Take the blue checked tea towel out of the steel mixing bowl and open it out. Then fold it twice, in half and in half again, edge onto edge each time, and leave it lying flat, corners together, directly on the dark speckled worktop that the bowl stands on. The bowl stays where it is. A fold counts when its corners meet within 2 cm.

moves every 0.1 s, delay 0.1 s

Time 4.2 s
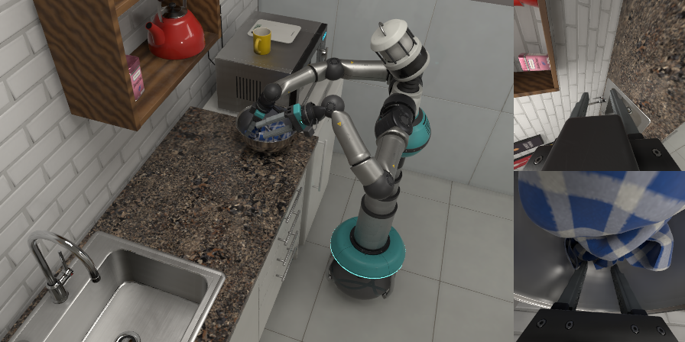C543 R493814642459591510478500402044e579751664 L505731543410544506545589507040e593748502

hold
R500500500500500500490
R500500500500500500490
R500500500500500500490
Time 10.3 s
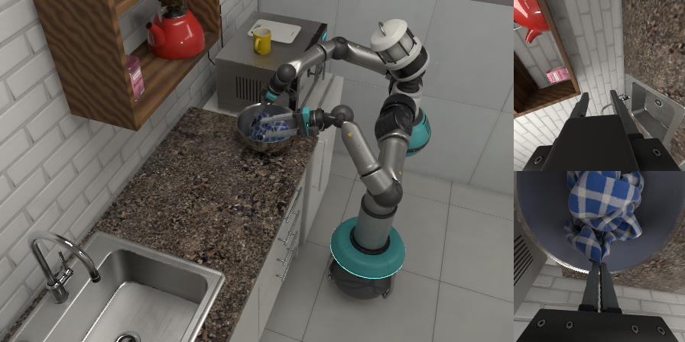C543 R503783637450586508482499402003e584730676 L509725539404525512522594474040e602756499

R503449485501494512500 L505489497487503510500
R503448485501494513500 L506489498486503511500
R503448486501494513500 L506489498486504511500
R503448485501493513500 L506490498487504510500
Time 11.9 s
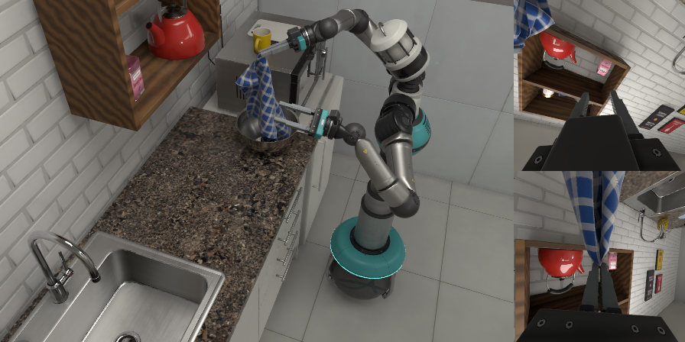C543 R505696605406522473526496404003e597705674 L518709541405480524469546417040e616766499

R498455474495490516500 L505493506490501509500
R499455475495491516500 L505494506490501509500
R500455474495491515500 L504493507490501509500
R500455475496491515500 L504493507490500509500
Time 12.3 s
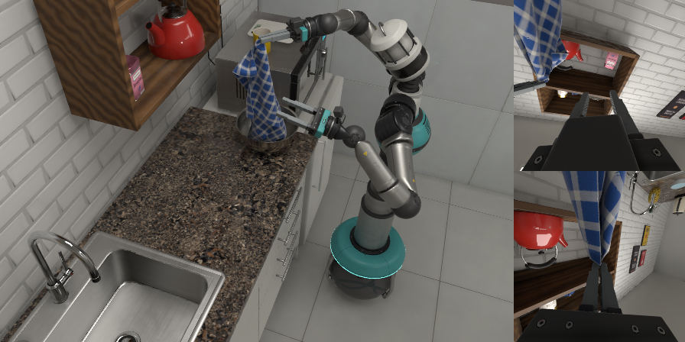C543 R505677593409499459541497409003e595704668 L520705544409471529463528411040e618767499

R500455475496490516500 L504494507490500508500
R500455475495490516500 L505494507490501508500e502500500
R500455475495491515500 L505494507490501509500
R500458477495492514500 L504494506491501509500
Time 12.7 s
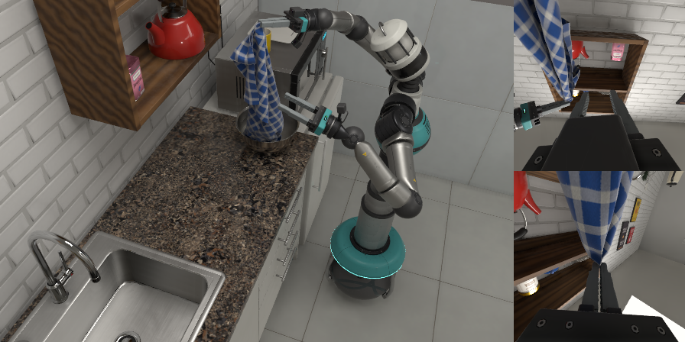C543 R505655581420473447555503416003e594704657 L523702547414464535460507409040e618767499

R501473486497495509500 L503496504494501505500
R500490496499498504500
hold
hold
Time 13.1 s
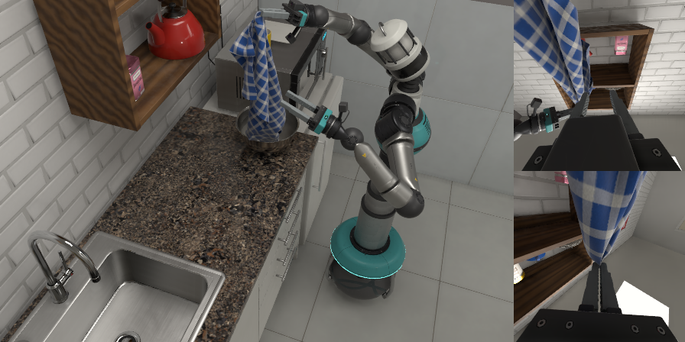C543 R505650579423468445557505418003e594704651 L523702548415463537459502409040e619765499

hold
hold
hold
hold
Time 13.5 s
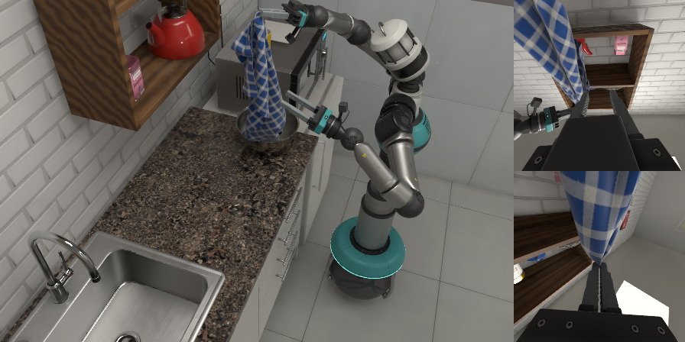C543 R505650579423468445557504418003e594704651 L523702548415463537459502409040e619765499

hold
hold
hold
hold
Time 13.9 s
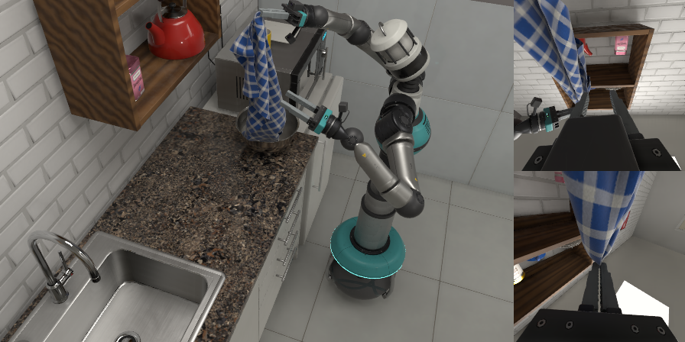C543 R505650579423468445557504418003e594704651 L523702548415463537459502409040e619765499

hold
hold
hold
hold
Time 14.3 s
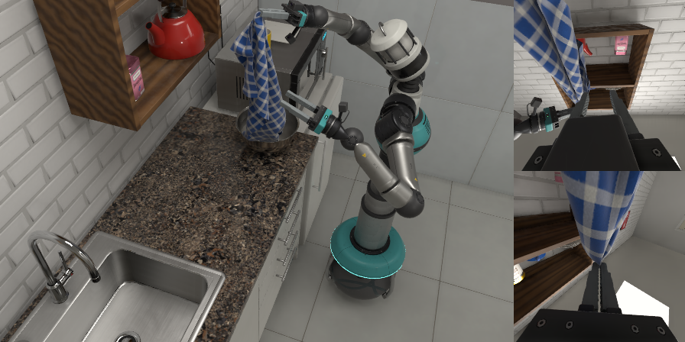C543 R505650579423468445557504418003e594704651 L523702548415463537459502409040e619765499

hold
hold
hold
hold
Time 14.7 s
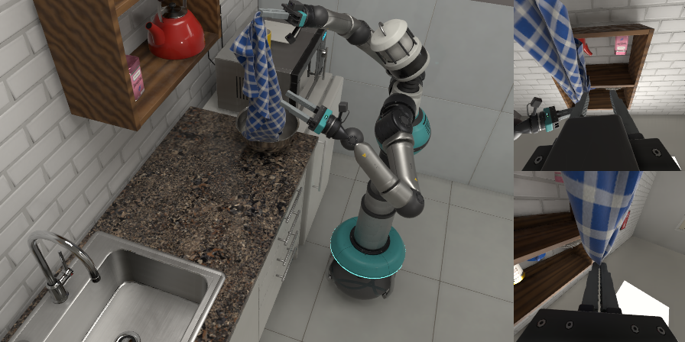C543 R505650579423468445557504418003e594704651 L523702548415463537459502409040e619765499

hold
hold
hold
hold
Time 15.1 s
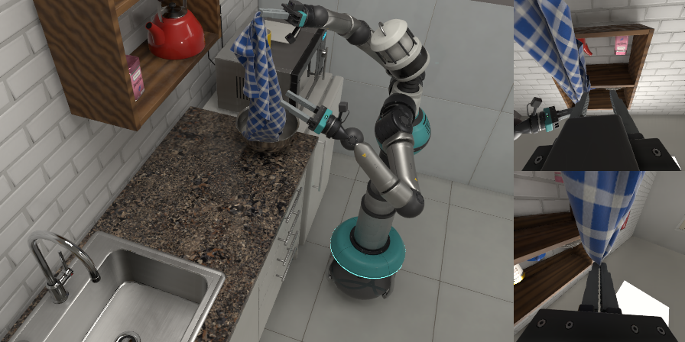C543 R505650579423468445557504418003e594704651 L523702548415463537459502409040e619765499

hold
hold
hold
hold
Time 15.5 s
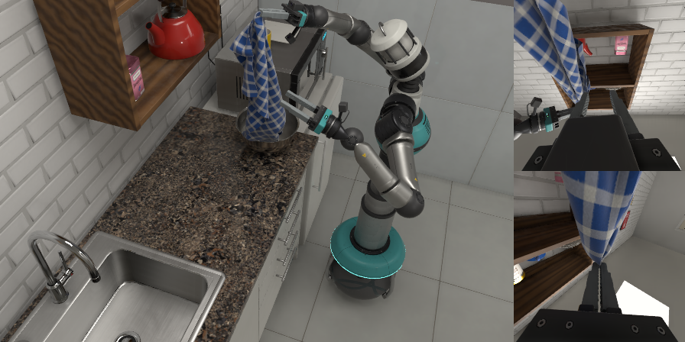C543 R505650579423468445557504418003e594704651 L523702548415463537459502409040e619765499

hold
hold
hold
hold
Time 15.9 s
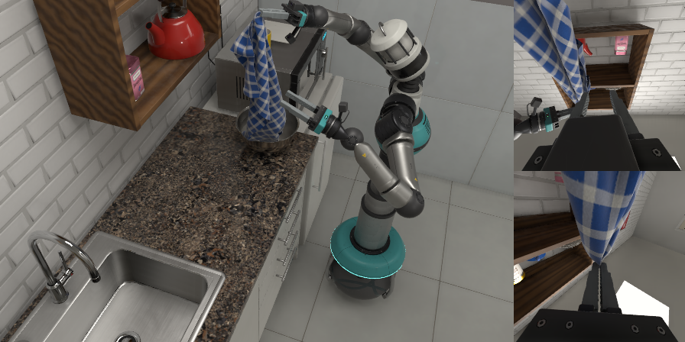C543 R505650579423468445557504418003e594704651 L523702548415463537459502409040e619765499

hold
hold
hold
hold
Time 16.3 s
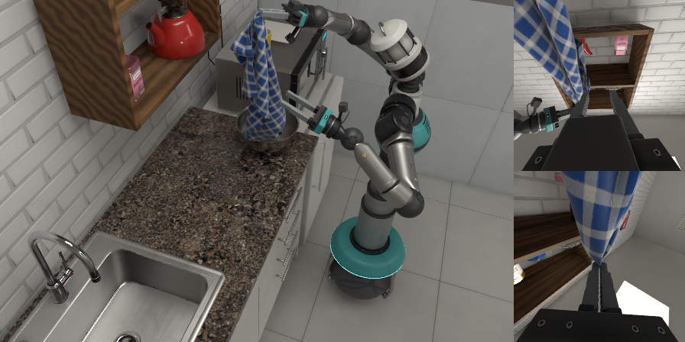C543 R505650579423468445557504418003e594704651 L523702548415463537459502409040e619765499

hold
hold
hold
hold
hold
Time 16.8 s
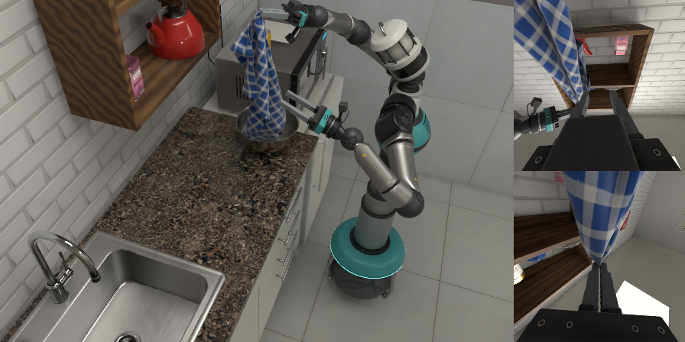C543 R505650579423468445557504418003e594704651 L523702548415463537459502409040e619765499

hold
L499502503516506492492
L497504505532513483500e486511503
L496506507538515479500e484510503
L496506507538515479500e486507503
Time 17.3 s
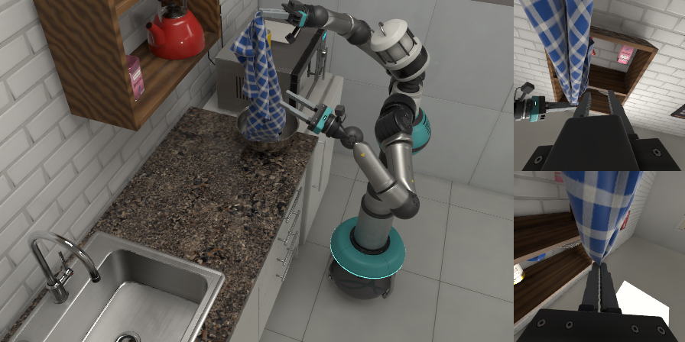C543 R505650579423468445557504418003e594704651 L522703550413466537451544425032e615769500

R501500500 L496506507538515480500e488506503
L496506507539515480500e489505503
L496506507539514479500e488504503
L496505506539513479500e488503503
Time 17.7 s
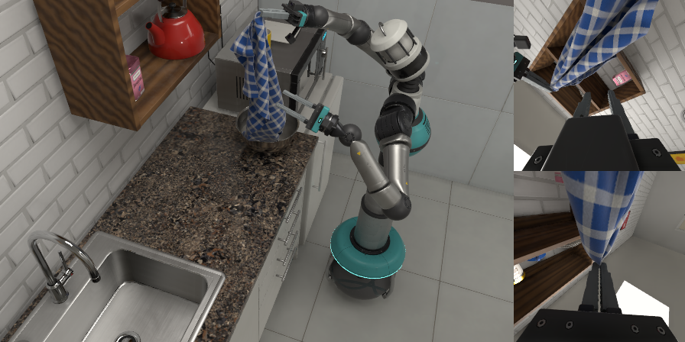C543 R505650579423468445557504418003e594704651 L520706553412471538460588475032e610771501

L496506506539512479500e491502502
L496506507539512478500e490501502
L496506507539512478500e492499501
L496506507540512479500e496496500
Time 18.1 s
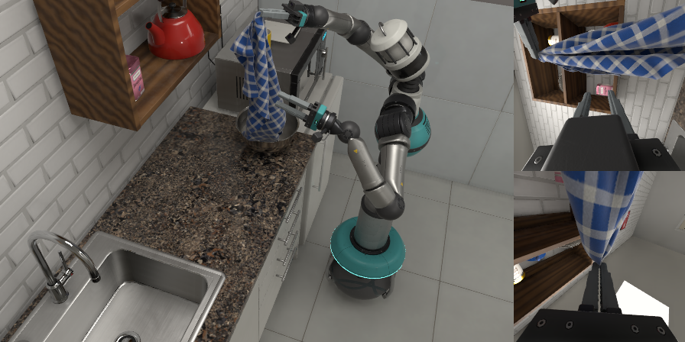C543 R505650579423468445557504418003e594704651 L518708556411477539491593535032e606772502

L496506507540510479500e496496500
L497506507540509478500e497494499
L497505507540509478500
L496506506540508478500
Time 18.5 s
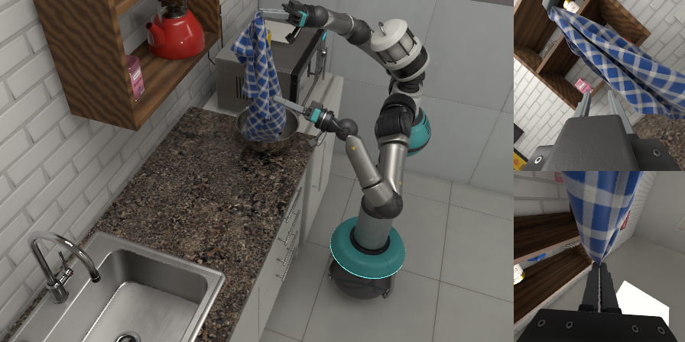C543 R505650579423468445557504418003e594704652 L517711559410482540528547584032e604769502

L496506507540508478500
L497505507537508479500
L498503504523505487500
L499501501509502495500
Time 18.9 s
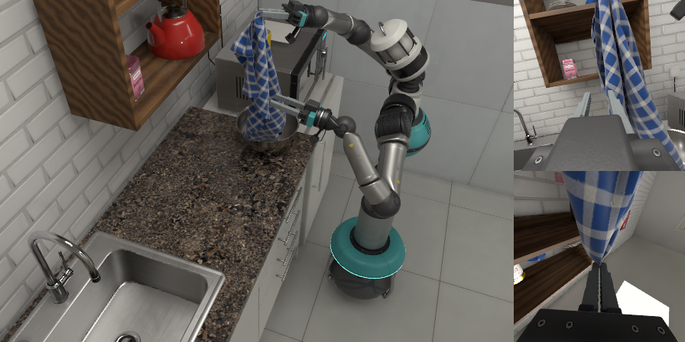C543 R505650579423468445557504418003e594704652 L515713561410486541542502591032e602768502

hold
hold
L488501504498503497492
L477502508496505494500
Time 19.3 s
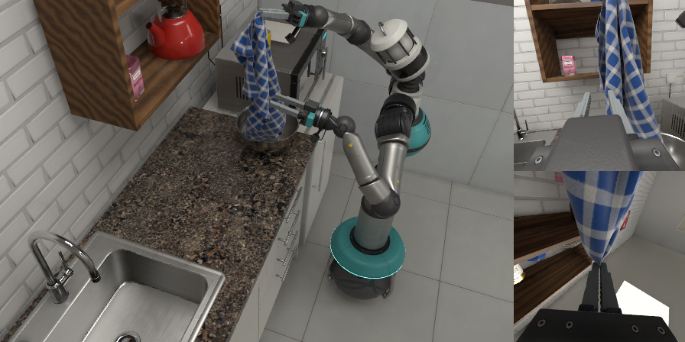C543 R505650579423468445557504418003e594704652 L512713562411490544545500589025e601766501

L474502510497505495500
L478502511498503497500
L483501511
L485500511
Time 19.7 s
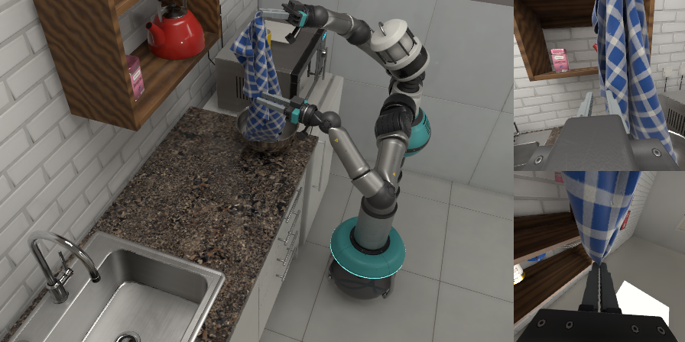C543 R505650579423468445557504418003e594704652 L504714567412495548548500588024e596757501

L485500509500500500500
L485500507
L491500505
hold
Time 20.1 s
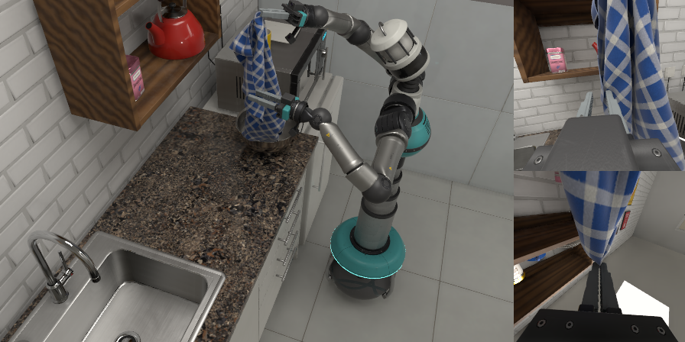C543 R505650579423468445557504418003e594704652 L498714570413495548548500588024e592752502

hold
L500500499500500500476
hold
hold
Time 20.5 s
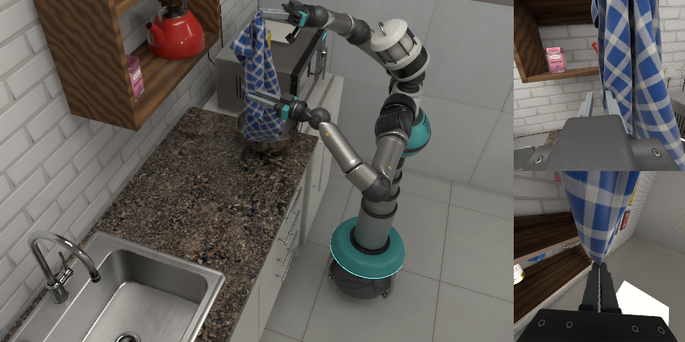C543 R505650579423468445557504418003e594704652 L498714570413495548548500588013e592752502

hold
hold
hold
hold
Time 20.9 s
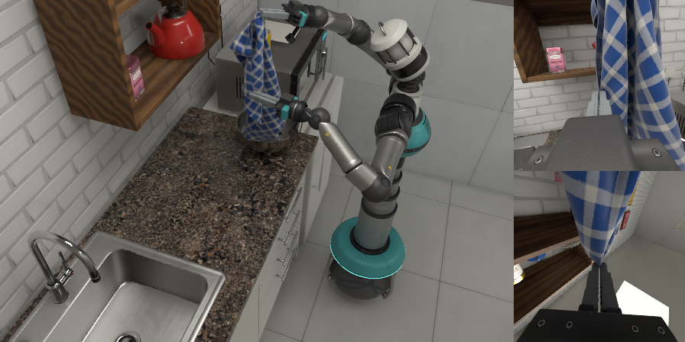C543 R505650579423468445557504418003e594704652 L498714570413495548548500588002e592752502

hold
hold
hold
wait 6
R502501498500499500500 L498495486493495503500
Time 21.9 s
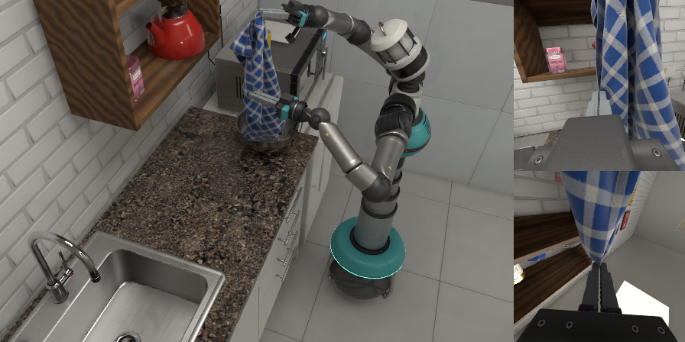C543 R505650579423468445557504418003e594704652 L498714570413495548548500588002e592752502

R503501495500497500500 L495490472485491507500
R504501495500497500500 L494488466482489508500
R504502495500497501500 L494487466483489508500
R503503495500497501500 L494486466483489508500
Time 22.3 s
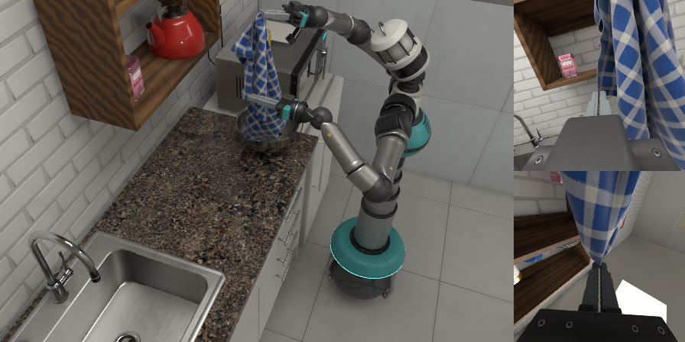C543 R506651577426468442560505420003e593704652 L496709556407495536534526591002e593752502

R503503494500497500500 L494485467482489508500
R504505493501497499500 L494480468482489507500
R505505494 L494474471482489507500
R504506495501499499500 L494466474481489507500
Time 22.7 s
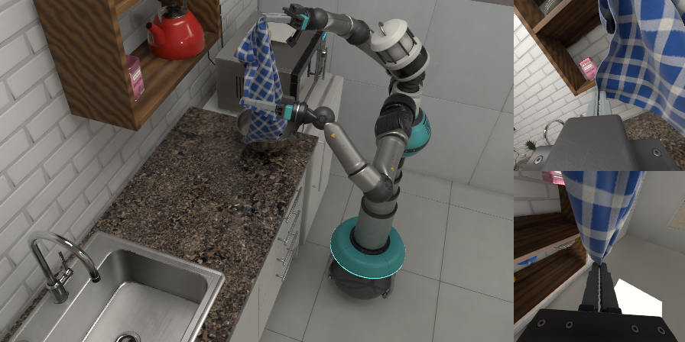C543 R508653574428468439563505423003e593704653 L493702544403493524517549585002e592750502

R503508494502500498500 L494461476481489506500
R504508493502500497500 L494458476481490505500
R505508493502500498500 L495457476481490505500
R505510493502499498500 L495457477481490506500
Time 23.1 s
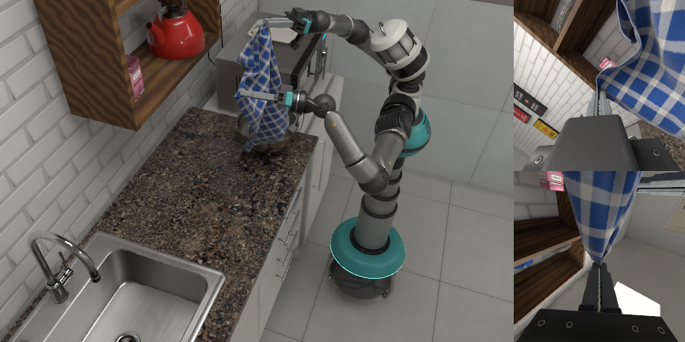C543 R510656571427472438564505423003e593704653 L491685533401490511501573569002e587740505

R504513493502499497500 L495458479481490506500
R504516493502500497500 L496458484481490506500
R505520493502501496500 L499458489480491506500e493474511
R505525494503503494500 L502459497479493505500e496474511
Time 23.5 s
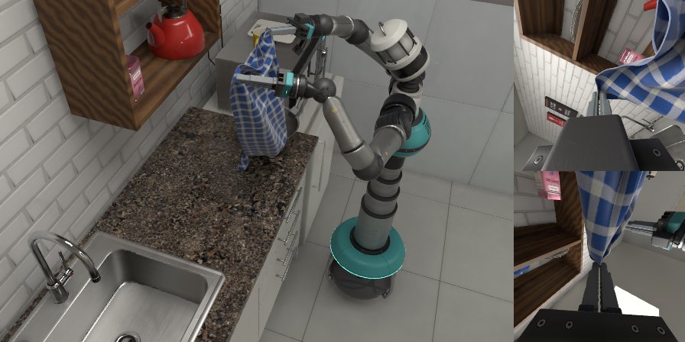C543 R512662568426477437564505423003e592706655 L489667525401484501486589544002e583730510

R505530495504505493500 L505459504479495505500
R505535495505506492500 L506462511479496504500
R504539495505506492500 L507466516480497504500
R504542494504504493500 L510474524485500503500
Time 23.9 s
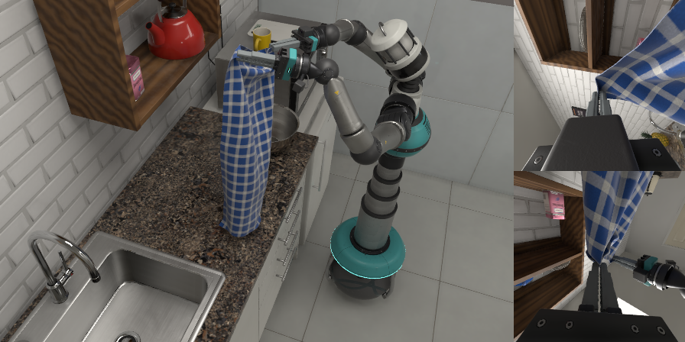C543 R514676566420489441559503419003e591707657 L491650528403478500478597513002e581719515

R504544493503503493500 L513481530491504503500
R503545493503502494500 L515486536495506502500
R502543492502501495500 L516491537497506501500
R501527495501500496500 L510495525499504501500
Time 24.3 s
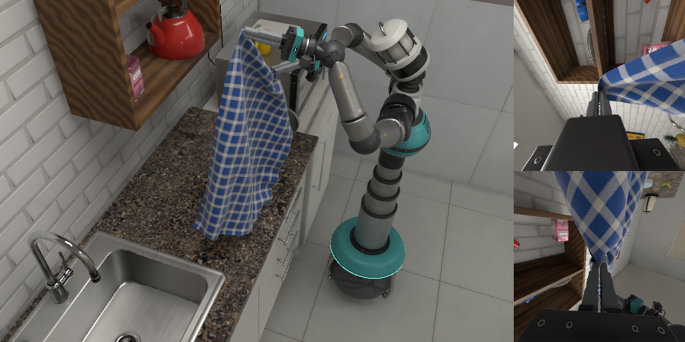C543 R515695563417499445555502417003e588713658 L496642541404475508475597502002e581715518

hold
hold
hold
hold
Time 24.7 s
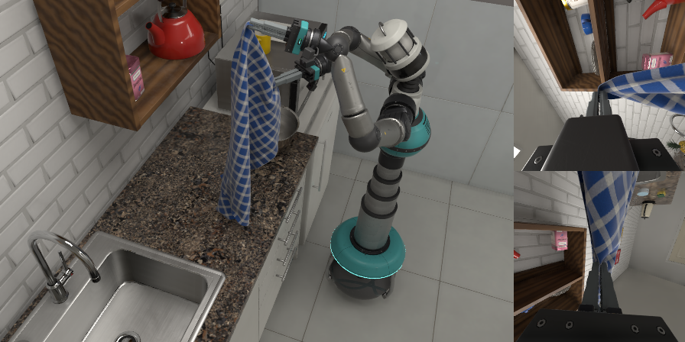C543 R515699562417501444556501417003e587713658 L498641545404475511475597502002e581715518

L500500500
hold
hold
hold
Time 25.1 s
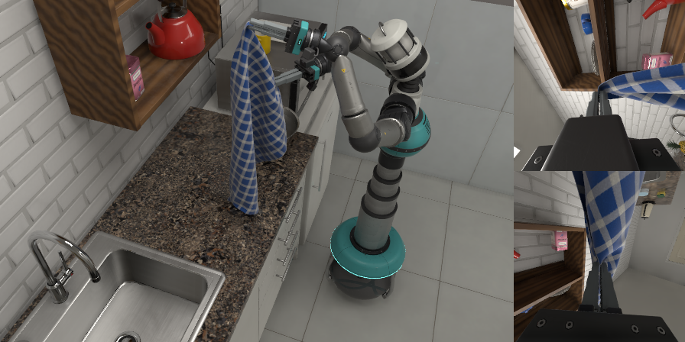C543 R515699562417501444556501417003e587713658 L498641545404475511475597502002e581715518

hold
hold
hold
hold
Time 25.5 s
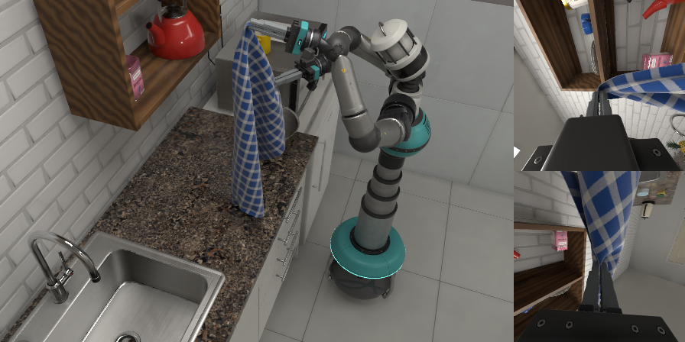C543 R515699562417501444556501417003e587713658 L498641545404475511475597502002e581715518

hold
hold
hold
hold
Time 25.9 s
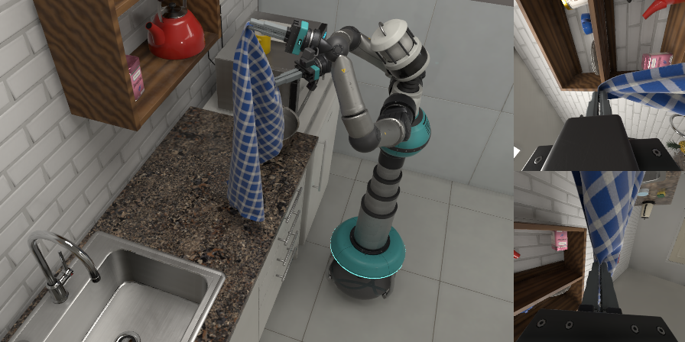C543 R515699562417501444556501417003e588713658 L498641545404475511475597502002e581715518

hold
hold
hold
hold
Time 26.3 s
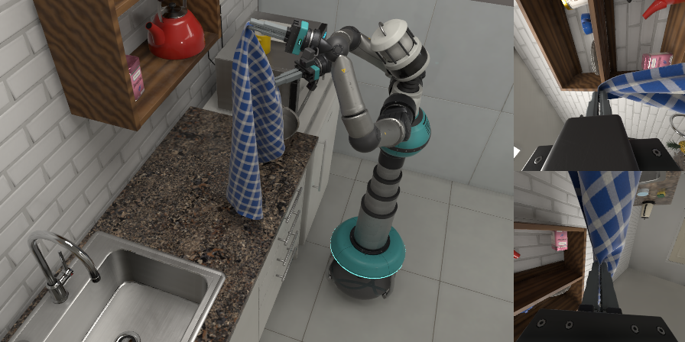C543 R515699562417501444556501417003e588713658 L498641545404475511475597502002e581715518

hold
hold
hold
hold
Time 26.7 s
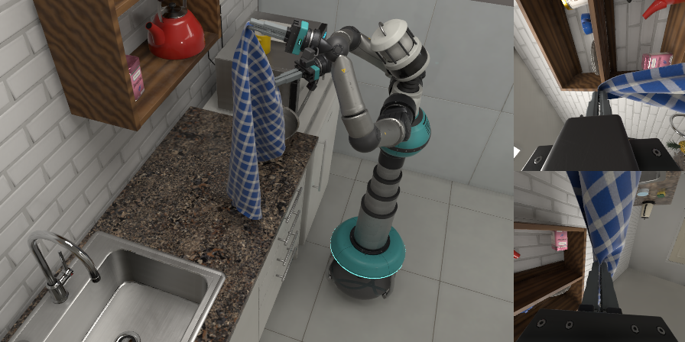C543 R515699562417501444556501417003e587713658 L498641545404475511475597502002e581715518

hold
hold
hold
hold
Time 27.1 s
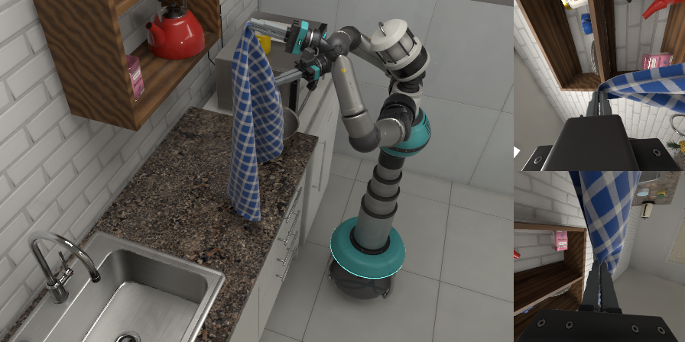C543 R515699562417501444556501417003e587713658 L498641545404475511475597502002e581715518

hold
hold
hold
hold
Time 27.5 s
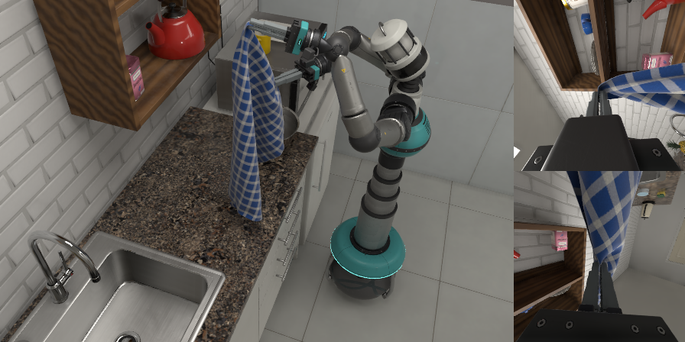C543 R515699562417501444556501417003e587713658 L498641545404475511475597502002e581715518

hold
hold
hold
hold
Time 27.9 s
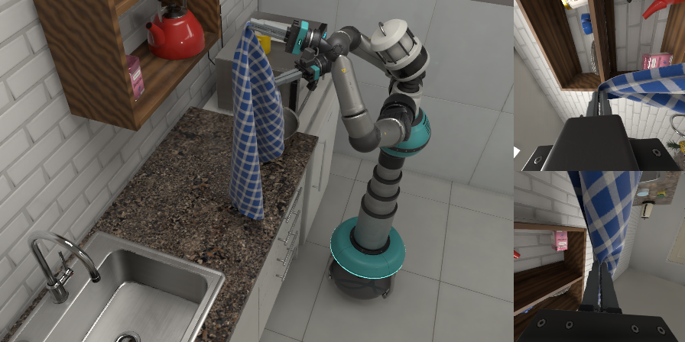C543 R515699562417501444556501417003e587713658 L498641545404475511475597502002e581715518

hold
hold
R501501500500500501529
hold
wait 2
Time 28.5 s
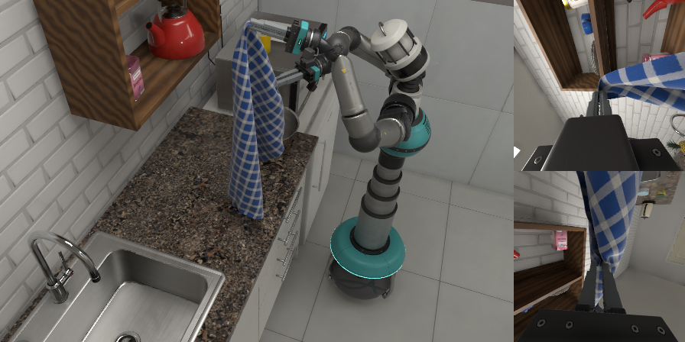C543 R516700562417501444556501417018e587714658 L498641545404474511474597502002e581715518

hold
hold
hold
Re505491499
